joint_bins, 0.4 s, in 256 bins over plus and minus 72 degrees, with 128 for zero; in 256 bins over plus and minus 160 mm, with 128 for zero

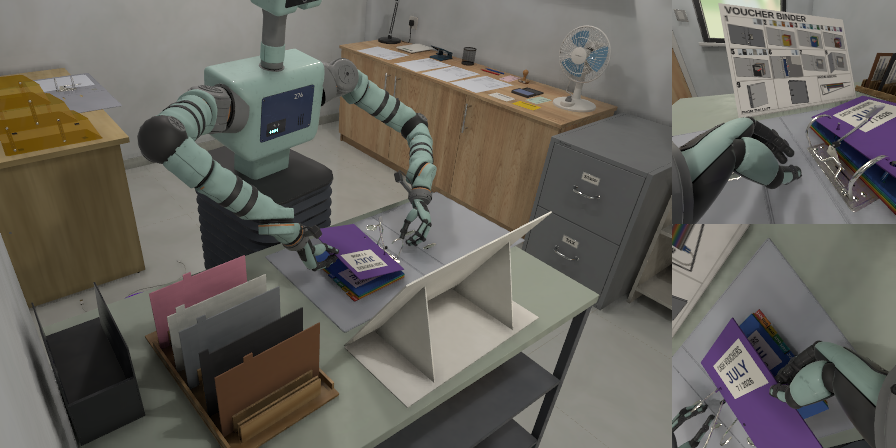R joints 96 74 -120 116 135 -16 116, 442 -150 872, 14 96 -24, 6 -25 -97, 0, tips 13 34 104, 17 44 105, 5 42 105. L joints 39 51 -48 107 64 -37 70, 490 79 836, -11 -70 -71, -99 16 0, 13, tips 13 -26 105, 18 -52 105, 4 -53 105. Torso joints 228. Base. Camera 1146 -901 1601, -58 62 -53, 72 70 3

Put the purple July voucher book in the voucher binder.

142 120 113 128 123 131 139 0 128 122 131 128 131 130 129 130 129 128 128 128 128 128 128 128 44 128 128 128 128 128 128 128 128 128 128 128 128 128
